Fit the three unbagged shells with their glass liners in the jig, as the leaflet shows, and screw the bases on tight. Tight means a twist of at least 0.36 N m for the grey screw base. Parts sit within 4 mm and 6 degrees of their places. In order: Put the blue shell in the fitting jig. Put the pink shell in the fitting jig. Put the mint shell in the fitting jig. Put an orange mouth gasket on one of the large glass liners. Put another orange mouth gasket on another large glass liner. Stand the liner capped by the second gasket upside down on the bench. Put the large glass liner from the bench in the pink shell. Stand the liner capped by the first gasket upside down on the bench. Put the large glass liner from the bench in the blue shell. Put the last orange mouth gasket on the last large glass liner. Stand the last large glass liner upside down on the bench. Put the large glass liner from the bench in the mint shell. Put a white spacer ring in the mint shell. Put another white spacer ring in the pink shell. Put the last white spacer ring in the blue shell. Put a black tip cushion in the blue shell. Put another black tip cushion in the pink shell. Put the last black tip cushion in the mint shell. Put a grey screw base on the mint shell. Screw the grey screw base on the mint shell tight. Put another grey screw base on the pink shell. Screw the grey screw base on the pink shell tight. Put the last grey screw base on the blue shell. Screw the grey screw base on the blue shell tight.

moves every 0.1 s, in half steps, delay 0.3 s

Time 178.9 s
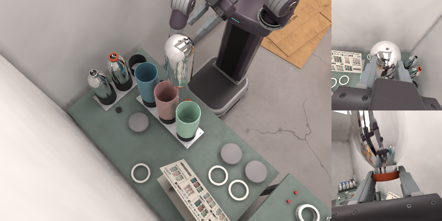C569 R503766378511457410401498489050e509728454 L514684387430557458448500585040e612636448

R501498502496500502500e502510508 L480504492499500498488
R501496502497500504500 L478506489
R502496504497500504500e504508512 L478506489501500497484
L478504489
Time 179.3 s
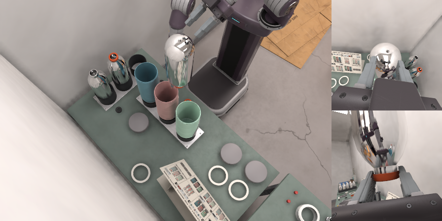C569 R503766378511457410401498489050e509728454 L511684385430558458448500585043e610635446

R504496503496500502500 L478504489
R503496501e503510505 L485502492
L491500496
L496498502
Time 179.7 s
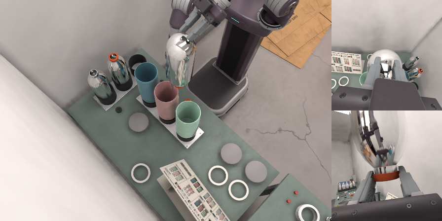C569 R503766378512456411401495489050e509730456 L507686382431559458448500585027e604635443

R501496502 L500498504500498500503
hold
L502498504500500500496
hold
